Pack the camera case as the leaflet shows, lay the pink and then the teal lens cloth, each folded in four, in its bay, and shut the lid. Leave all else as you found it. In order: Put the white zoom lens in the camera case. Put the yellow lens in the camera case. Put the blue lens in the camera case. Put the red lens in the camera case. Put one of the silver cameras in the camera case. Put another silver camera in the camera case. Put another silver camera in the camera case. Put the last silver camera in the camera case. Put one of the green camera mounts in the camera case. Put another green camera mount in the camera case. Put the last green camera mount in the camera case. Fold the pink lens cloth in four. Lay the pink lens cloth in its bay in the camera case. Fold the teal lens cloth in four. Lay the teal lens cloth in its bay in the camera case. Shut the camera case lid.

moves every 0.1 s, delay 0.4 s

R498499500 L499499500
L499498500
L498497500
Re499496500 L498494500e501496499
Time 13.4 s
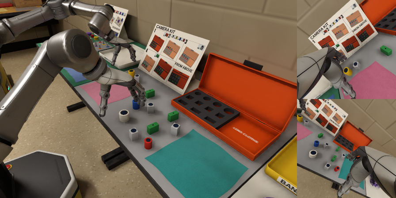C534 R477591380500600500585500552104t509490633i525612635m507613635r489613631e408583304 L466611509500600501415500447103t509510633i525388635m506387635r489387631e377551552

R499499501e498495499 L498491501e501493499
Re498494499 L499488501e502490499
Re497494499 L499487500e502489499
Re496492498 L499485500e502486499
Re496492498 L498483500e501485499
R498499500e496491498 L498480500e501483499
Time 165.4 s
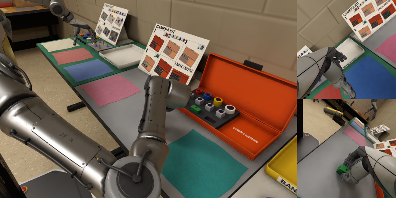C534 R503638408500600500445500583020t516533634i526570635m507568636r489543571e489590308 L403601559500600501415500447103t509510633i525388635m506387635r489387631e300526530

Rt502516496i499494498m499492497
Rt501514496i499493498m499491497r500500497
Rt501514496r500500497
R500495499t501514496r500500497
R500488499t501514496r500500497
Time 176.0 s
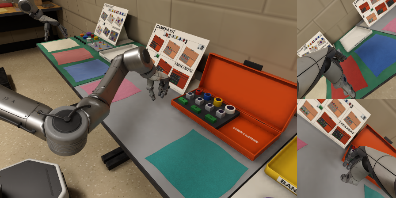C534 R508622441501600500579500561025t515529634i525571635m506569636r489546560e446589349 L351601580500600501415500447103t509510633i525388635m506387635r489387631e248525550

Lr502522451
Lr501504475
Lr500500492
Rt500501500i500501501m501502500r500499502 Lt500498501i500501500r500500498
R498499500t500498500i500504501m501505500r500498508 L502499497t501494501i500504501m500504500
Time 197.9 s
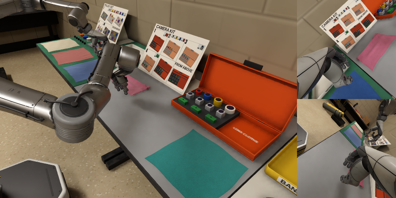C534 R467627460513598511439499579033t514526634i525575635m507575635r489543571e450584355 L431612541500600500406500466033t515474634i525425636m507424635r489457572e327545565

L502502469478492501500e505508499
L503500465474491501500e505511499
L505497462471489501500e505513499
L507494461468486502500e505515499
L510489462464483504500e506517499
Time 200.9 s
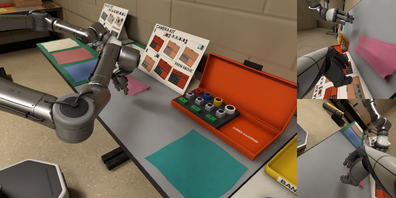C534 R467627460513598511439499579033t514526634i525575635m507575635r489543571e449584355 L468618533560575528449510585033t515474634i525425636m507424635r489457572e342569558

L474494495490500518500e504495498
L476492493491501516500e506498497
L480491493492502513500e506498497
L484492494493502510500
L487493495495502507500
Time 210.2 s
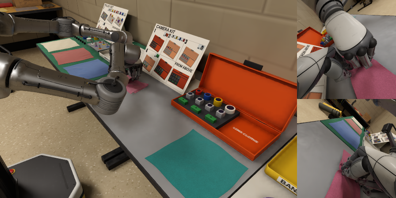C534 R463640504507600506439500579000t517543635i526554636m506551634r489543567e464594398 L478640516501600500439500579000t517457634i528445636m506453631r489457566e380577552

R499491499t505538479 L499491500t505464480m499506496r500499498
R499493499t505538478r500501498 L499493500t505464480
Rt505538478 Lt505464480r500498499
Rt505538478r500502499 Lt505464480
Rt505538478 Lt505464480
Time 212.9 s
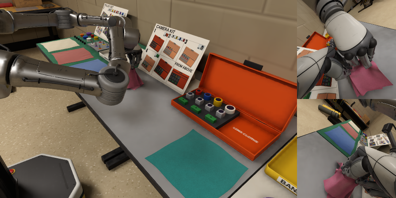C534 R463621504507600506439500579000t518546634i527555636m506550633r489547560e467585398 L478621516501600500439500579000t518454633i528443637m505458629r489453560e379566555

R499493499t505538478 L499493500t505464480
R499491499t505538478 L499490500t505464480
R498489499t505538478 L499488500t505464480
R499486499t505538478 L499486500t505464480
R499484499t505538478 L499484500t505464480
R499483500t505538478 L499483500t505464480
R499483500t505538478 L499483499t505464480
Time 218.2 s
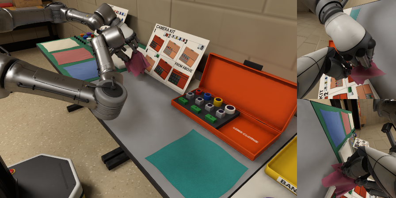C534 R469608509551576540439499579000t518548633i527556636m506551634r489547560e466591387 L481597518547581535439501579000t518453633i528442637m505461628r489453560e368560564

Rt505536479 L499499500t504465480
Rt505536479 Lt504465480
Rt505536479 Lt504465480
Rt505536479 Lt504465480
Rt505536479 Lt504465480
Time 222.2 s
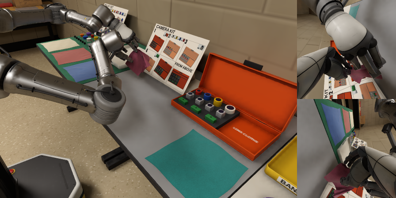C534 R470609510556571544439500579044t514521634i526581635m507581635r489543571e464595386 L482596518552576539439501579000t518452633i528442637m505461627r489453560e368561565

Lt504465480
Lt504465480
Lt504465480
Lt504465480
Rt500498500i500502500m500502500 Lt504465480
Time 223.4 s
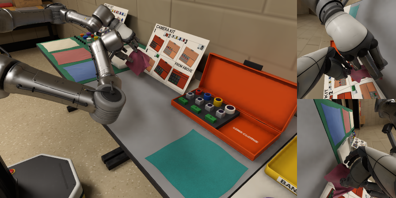C534 R470609510556571544439500579054t513516634i526586635m507586635r489543571e464595387 L482596518552576539439501579000t518452633i528442637m505461627r489453560e368561565

R503506503 Lt504465480
R504507503 Lt504465480
R505507504 Lt504465480
R505507504 Lt504465480
R505506503 Lt504465480
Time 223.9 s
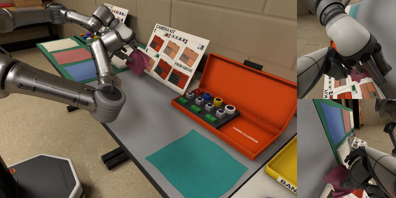C534 R470610512556571544439500579061t512513634i526589635m507589635r489543571e464596389 L482596518552576539439501579000t518452633i528442637m505461627r489453560e368561565

R503504502 Lt504465480
R502502501 Lt504465480
R501501500 Lt504465480
Lt504465480
Lt504465480
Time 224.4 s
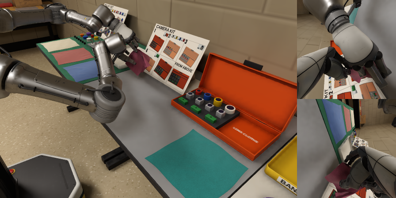C534 R473614515556571543439500579061t512513634i526589635m507589635r489543571e463597390 L482596518552576539439501579000t518452633i528442637m505461627r489453560e368561565

Lt504465480
R499499500 Lt504465480
R498500502 Lt504465480
R497500504 Lt504465480
R496500505 Lt504465480
R497500505 Lt504465480
R499501503 Lt504465480
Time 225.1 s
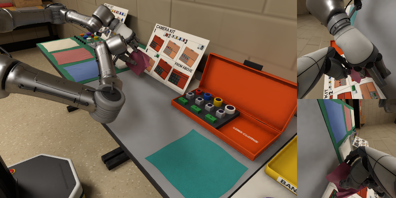C534 R474615515556571544439500579061t512513634i526589635m507589635r489543571e463597390 L482596518552576539439501579000t518452633i528442637m505461627r489453560e368561565

R501502502 Lt504465480
R502504502 Lt504465480
R502504502 Lt504465480
Lt504465480
Lt504465480
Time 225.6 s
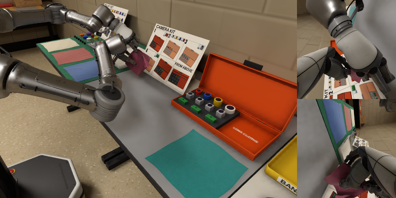C534 R473616517556571544439500579061t512513634i526589635m507589635r489543571e463598393 L482596518552576539439501579000t518452633i528442637m505461627r489453560e368561565

Lt504465480
Lt504465480
Rt500502500i500499500m500499500 Lt504465480
Rt501506500i500495500m500496500 Lt504465480
Rt501506500i500494500m500495500 Lt504465480
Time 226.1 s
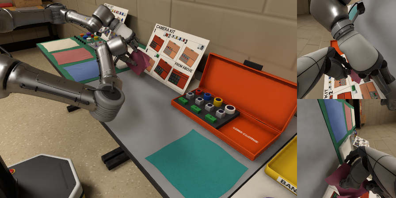C534 R474617518556571544439500579061t512513634i526589635m507589635r489543571e462598393 L482596518552576539439501579000t518452633i528442637m505461627r489453560e368561565

Rt501505500i500495500m500495500 Lt504465480
Rt501504500i500495500m500495500 Lt504465480
Ri500496500m500495500 Lt504465480
Rt500503500i500496500m500495500 Lt504465480
Rt500503500i500496500m500495500 Lt504465480
Rt501503500i500496500m500495500 Lt504465480
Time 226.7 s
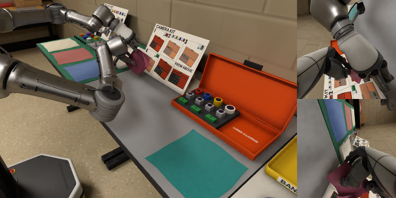C534 R474617518556571544439500579050t513518634i526584635m507584635r489543571e462598393 L482596518552576539439501579000t518452633i528442637m505461627r489453560e368561565

Rt501504500i500496500m500495500 Lt504465480
Ri500496500m500495500 Lt504465480
Rt501504500i500496500m500495500 Lt504465480
Ri500496500m500495500 Lt504465480
Rt501504500i500496500m500495500 Lt504465480
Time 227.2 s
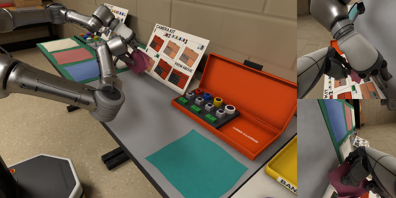C534 R474617518556571544439500579038t514523634i526577635m506576635r489543571e462598393 L482596518552576539439501579000t518452633i528442637m505461627r489453560e368561565

Ri500496500m500495499 Lt504465480
Rt501504500i500496500m500495499 Lt504465480
Rt501504500i500496500m500495500 Lt504465480
Ri500496500 Lt504465480
Rt501504500i500496500m500496500 Lt504465480
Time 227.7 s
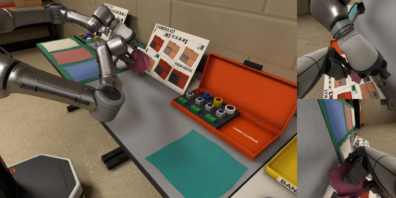C534 R474617518556571544439500579025t515528634i526571635m506568636r489543571e462598393 L482596518552576539439501579000t518452633i528442637m505461627r489453560e368561565

Ri500496500m500495500 Lt504465480
Rt501504500i500496500m500495500 Lt504465480
Rt501504500i500496500m500495500 Lt504465480
Ri500495500m500495500 Lt504465480
Rt501504500i500495500m500495500 Lt504465480
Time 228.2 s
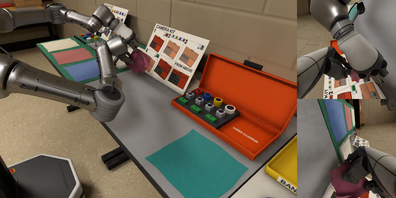C534 R474617518556571544439500579013t516534634i526564635m506562635r489543571e462598393 L482596518552576539439501579000t518452633i528442637m505461627r489453560e368561565

Rt501505500i500495500m500495499 Lt504465480
Rt501506500i499494500 Lt504465480
Rt501503500i499494499m500496499 Lt504465480
Rt502517495i497492497m499490496r500500499 Lt504465480
Rt504533486i495485493m498483490r500500497 Lt504465480
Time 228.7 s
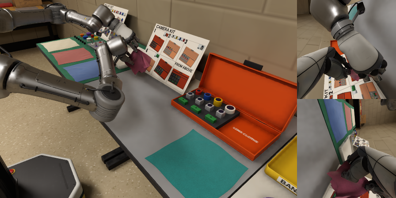C534 R474617518556571544439500579003t516537634i526558636m507555636r489543571e462598393 L482596518552576539439501579000t518452633i528442637m505461627r489453560e368561565

Rt506545477i494480490m497478485 Lt504465480
Rt506544477i495479490r500500497 Lt504465480
Rt506544478r500500497 Lt504465480
Rt506543478r500500497 Lt504465480
Rt506544477r500500497 Lt504465480
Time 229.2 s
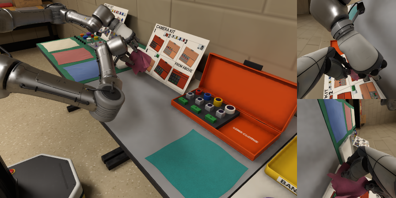C534 R474617518556571544439500579000t516538635i523554636m507553636r489543569e462598393 L482596518552576539439501579000t518452633i528442637m505461627r489453560e368561565

Rt506544477r500501497 Lt504465480
Rt506544477r500501497 Lt504465480
Rt506544477 Lt504465480
Rt506544477r500501498 Lt504465480
Rt506544477 Lt504465480
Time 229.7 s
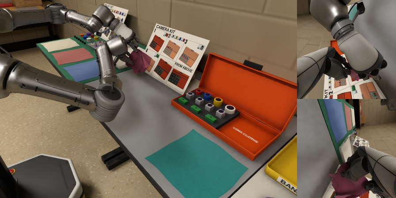C534 R474617518556571544439500579000t516538635i526553635m507553636r489544564e462598393 L482596518552576539439501579000t518452633i528442637m505461627r489453560e368561565

Rt506544477r500501499 Lt504465480
Rt506544477r499502499 Lt504465480
Rt506544477 Lt504465480
Rt506544477 Lt504465480
Rt506544477 Lt504465480
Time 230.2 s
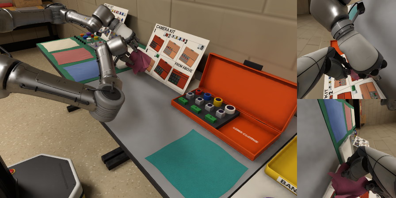C534 R474617518556571544439500579000t516538635i526553635m507553636r489545561e462598393 L482596518552576539439501579000t518452633i528442637m505461627r489453560e368561565

Rt506544477 Lt504465480
Rt506544477 Lt504465480
Rt506544477 Lt504465480
Rt506544477 Lt504465480
Rt506544477 Lt504465480
Rt506544477 Lt504465480
R499498499499500501500t506544477 L499499499499500501500t504465480
R498497497498500503500t506544477 L499498499498500503500t504465480
R496495496497500504500t506544477 L499497499497500504500t504465480
R495495495496500505500t506544477 L499497499496500505500t504465480
R495495495495500506500t506544477 L498497500496500506500t504465480
R495494495495501506500t506544477 L498497500496500506500t504465480
R495494495495501506500t506544477 L498497500495500506500t504465480
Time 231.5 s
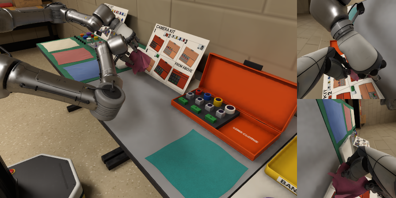C534 R473617518554573542439499579000t516538635i526553635m507553636r488547560e463597393 L482596518549578537439501579000t518452633i528442637m505461627r489453560e368560564

R494494494495500507500t506544477 L498497499494500507500t504465480
R494493493494500508500t506544477 L498496498494500508500t504465480
R494493493493500508500t506544477 L498496498494500508500t504465480
R494492494494500508500t506544477 L498496498494500508500t504465480
R493492494494500508500t506544477 L498497499494500508500t504465480
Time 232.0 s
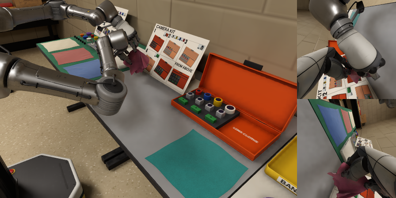C534 R471615515546582535439500580000t516538635i526553635m507553636r488547560e465592394 L481596518541586531439501579000t518452633i528442637m505461627r489453560e369556564

R494491494493500509500t506544477 L499496499494500508500t504465480
R494490494493500509500t506544477 L499496500494500508500t504465480
R495490494494500508500t506544477 L499496500494500508500t504465480
R495490494494500508500t506544477 L498497499494500508500t504465480
R495491495494500508500t506544477 L498498499495500507500t504465480
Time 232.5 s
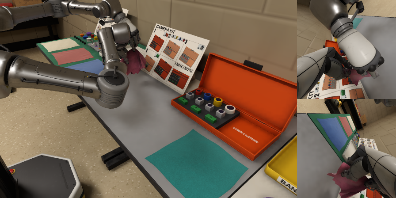C534 R467611511532592524439500580000t516538635i526553635m507553636r488547560e468584396 L480595517526595520439500579000t518452633i528442637m505461627r489453560e373551561

R495492495494500508500t506544477 L498497500495500507500t504465480
R496492495494500507500t506544477 L498497500495500507500t504465480
R497491496495500507500t506544477 L499498500495500507500t504465480
R496491496495500506500t506544477 L499498499495500506500t504465480
R497493496495500506500t506544477 L499498499496500506500t504465480
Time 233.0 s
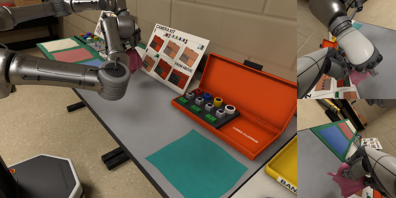C534 R464607508518597514440499580000t516538635i526553635m507553636r488547560e469579398 L479594517513599509439500579000t518452633i528442637m505461627r489453560e376550558

R497493497496500505500t506544477 L498498499497500505500t504465480
R498493498497500504500t506544477 L499498499497500504500t504465480
R498495498498500503500t506544477 L498498500498500503500t504465480
Rt506544477 Lt504465480
Rt506544477 Lt504465480
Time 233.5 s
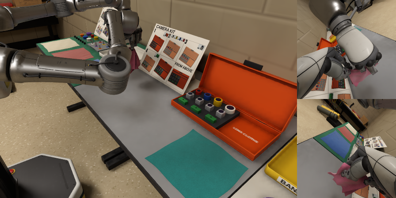C534 R463604506508600506440500580000t516538635i526553635m507553636r488547560e469575400 L479593517502600502439500579000t518452633i529442637m505461627r489453560e379551556

Rt506544477 Lt504466480
Rt506544477 Lt504466480
Rt506544477 Lt504466480
Rt506544477 Lt504465480
Rt506544477 Lt504465480
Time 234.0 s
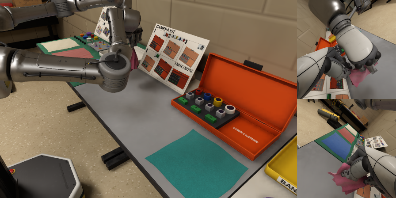C534 R462602505504600504439499580000t516538635i526553635m507553636r488547560e469574401 L478593517499600499439500579000t518452633i529441637m505461627r489453560e381550554

Rt506544477 Lt504466480
Rt506544477 Lt504466480 B501498500
Rt506544477 Lt504466480 B503492500
Rt506544477 Lt504466480 B505485500
Rt506544477 Lt504466480 B507478500
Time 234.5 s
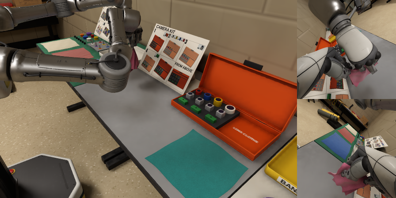C534 R462602505504600504440499580000t516538635i526553635m507553636r488547560e469574401 L478593517499600500439500579000t518452633i529441637m505461627r489453560e381550554

Rt506544477 L501500497500500500500t504466480 B510471500
Rt506544477 Lt504466480 B512463501
Rt506544477 L500499498t504466480 B514457501
Rt506544477 Lt504466480 B516452501
Rt506544477 Lt504466480 B518447500
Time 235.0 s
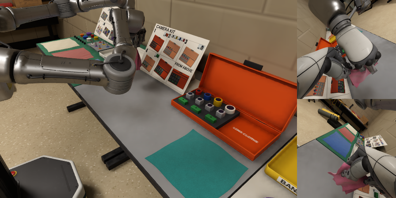C534 R468602500504600504440500580000t516538635i526553635m507553636r488547560e474574398 L484593512499600499439500579000t518452633i529442637m505461627r489453560e385551551

Rt506544477 Lt504466480 B519442501
Rt506544477 Lt504466480 B520438501
Rt506544477 Lt504466480 B521435501
Rt506544477 Lt504466480 B522432500
Rt506544477 Lt504466480 B523430501
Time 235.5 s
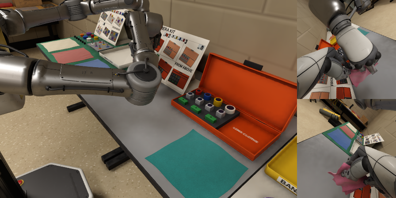C534 R488602484504600504439500580000t516538635i526553635m507553636r488547560e493574382 L504593496499600499439500579000t518452633i529442637m505461627r489453560e404551535

Rt506544477 Lt504466480 B523429501
Rt506544477 Lt504466480 B523430501
Rt506544477 Lt504466480 B523431500
Rt506544477 Lt504466480 B523432501
Rt506544477 Lt504466480 B522434501
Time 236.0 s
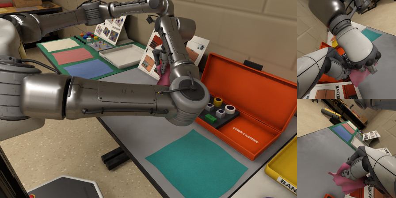C534 R516602461504600504439499579000t516538635i526553635m507553636r488547560e521574360 L532593472499600499439500579000t518452633i529442637m505461627r489453560e431551512

Rt506544477 Lt504466480 B521436501
Rt506544477 Lt504466480 B520440500
Rt506544477 Lt504466480 B518444500
Rt506544477 Lt504466480 B516450501
Rt506544477 Lt504466480 B515455501
